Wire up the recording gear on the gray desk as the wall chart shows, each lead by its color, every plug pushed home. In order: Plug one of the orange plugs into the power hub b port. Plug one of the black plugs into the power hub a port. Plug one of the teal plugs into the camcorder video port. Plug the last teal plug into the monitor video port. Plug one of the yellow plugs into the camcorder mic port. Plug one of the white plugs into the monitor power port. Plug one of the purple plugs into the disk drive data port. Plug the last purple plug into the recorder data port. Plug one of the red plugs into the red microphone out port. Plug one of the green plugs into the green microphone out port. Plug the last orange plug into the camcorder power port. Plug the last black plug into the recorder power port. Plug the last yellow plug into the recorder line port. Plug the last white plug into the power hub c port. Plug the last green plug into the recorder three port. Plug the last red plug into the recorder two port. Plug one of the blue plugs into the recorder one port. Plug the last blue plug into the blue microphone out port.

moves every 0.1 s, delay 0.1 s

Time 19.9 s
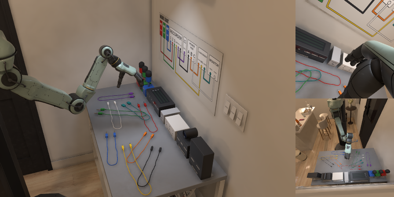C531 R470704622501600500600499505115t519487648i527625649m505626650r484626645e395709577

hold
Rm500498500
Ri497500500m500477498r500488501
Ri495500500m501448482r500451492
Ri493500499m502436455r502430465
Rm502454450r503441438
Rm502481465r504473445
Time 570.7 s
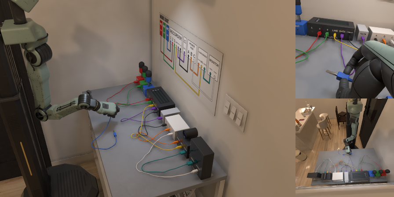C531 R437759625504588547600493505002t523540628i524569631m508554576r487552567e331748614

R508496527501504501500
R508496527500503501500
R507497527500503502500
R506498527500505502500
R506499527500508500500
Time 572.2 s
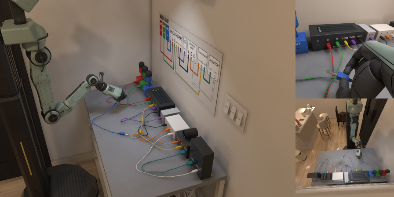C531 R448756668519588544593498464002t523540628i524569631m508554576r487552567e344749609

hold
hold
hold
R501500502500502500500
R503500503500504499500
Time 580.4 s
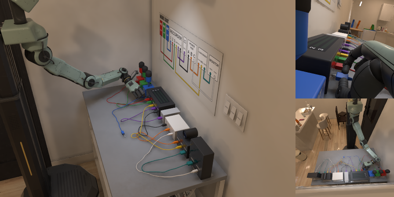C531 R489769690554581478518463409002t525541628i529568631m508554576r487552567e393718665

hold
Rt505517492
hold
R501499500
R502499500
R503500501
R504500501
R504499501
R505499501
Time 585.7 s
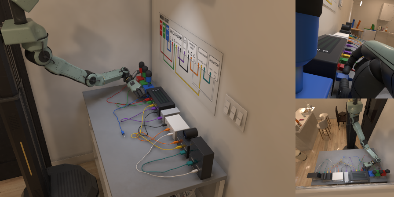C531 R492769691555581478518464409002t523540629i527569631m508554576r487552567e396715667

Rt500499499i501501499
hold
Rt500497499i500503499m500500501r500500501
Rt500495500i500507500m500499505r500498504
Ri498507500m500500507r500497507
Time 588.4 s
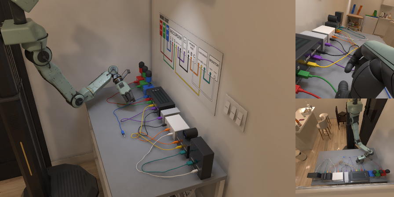C531 R472759663548587491518480404012t522534629i524579631m508552590r487549580e376740640

R492503463504508500500
R492503463504507501500
R492502463504507501500
R491502464504507500500
R491502465504507500500
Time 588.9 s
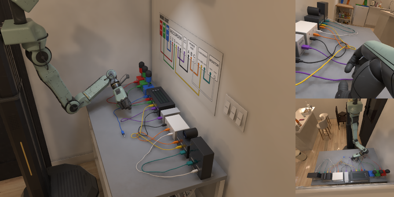C531 R467760642546588493506489401012t522534629i524579631m508552590r487549580e370744629

R492502469503507501500
R494501475502505501500
R496501482502503500500
R497501489501502500500
hold
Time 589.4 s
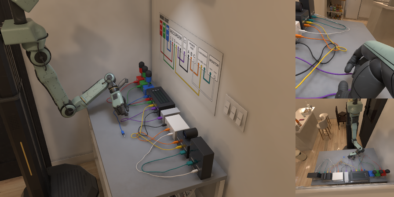C531 R464762628545589494497495400012t522534629i524579631m508552590r487549580e366746622

hold
hold
hold
hold
R500501500e499496500
Re498492499
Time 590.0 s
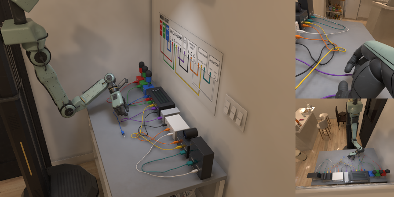C531 R464761628545589493496494400012t522534629i524579631m508552590r487549580e366746622

Re497490498
Re497489498
Re497487498
Re496485498
Re496484498
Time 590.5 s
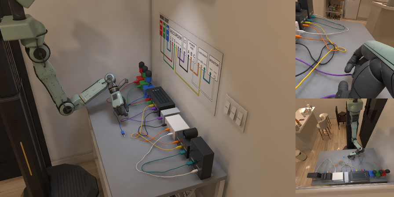C531 R464762628545589493496494400012t522534629i524579631m508552590r487549580e364741621

Re496483498
Re497482498
Re497481498
Re497481498
Re497481498
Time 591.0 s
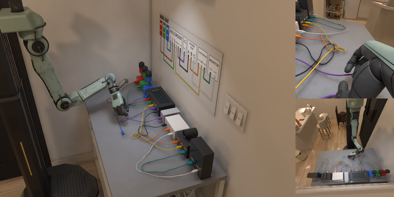C531 R464762628545589493496494400012t522534629i524579631m508552590r487549580e362731620

Re498481499
R500500500e499481499
Re499481499
Re499481499
Re500481500
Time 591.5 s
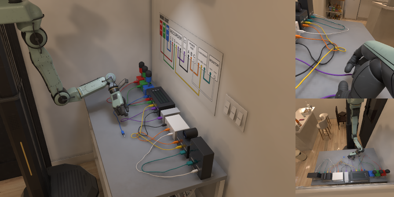C531 R464762628545589493496494400012t522534629i524579631m508552590r487549580e361720619

Re500481500
R500499500e500481500
Re501484500
Re501488500
hold
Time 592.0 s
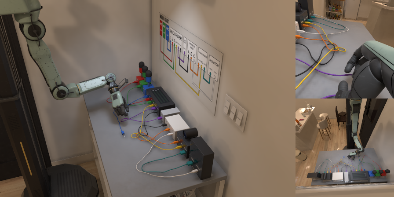C531 R464762628545589493496494400012t522534629i524579631m508552590r487549580e361710619

Re501494500
R500499500
hold
hold
hold
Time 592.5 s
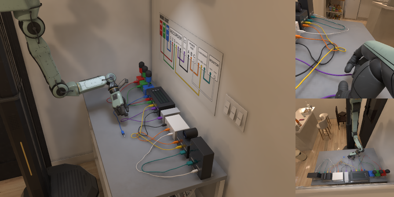C531 R464762628545589493496494400012t522534629i524579631m508552590r487549580e361707619

hold
R499500498500502500500
R499500495500505500500
R499501492501508500500
R498502489501510501500
R497503486500513501500
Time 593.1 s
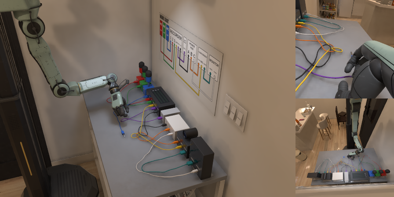C531 R463762625544589490487495401012t522534629i524579631m508552590r487549580e362707619

R497503484500515501500
R498503483501515501500
R497503483501515501500
R497503484501515501500
R497503484501516501500
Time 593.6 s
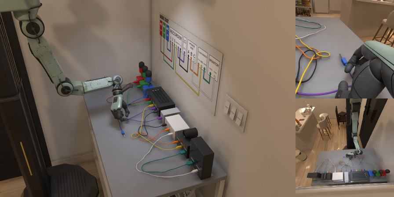C531 R461764616539590480463496407012t522534629i524579631m508552590r487549580e369706621

R498502483501516501500
R498502483500515501500
R498503483500515501500
R497503483501515501500
R498502484501515501500
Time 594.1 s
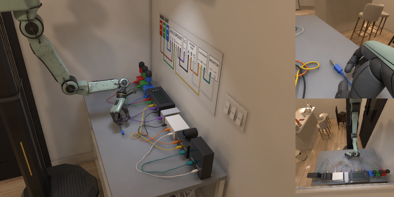C531 R459766605530591470435497424012t522534629i524579631m508552590r487549580e377703621

R497503484501515501500
R498503484501515501500
R497504483501515501500
R498504485501514501500
R499504488501511501500
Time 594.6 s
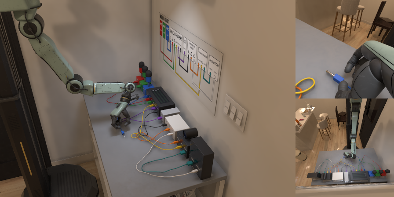C531 R457768595519592465416497446012t522534629i524579631m508552590r487549580e387700619

R500505493500506501500
R499505497
R499503500
hold
hold
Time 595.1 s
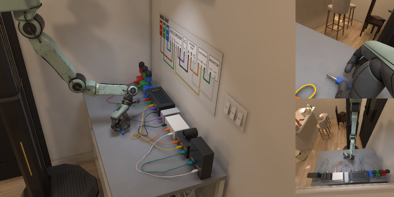C531 R457770593515592464412496453012t522534629i524579631m508552590r487549580e391698618

hold
hold
R500501500
R500502500
R501504500499500500500
R501505500
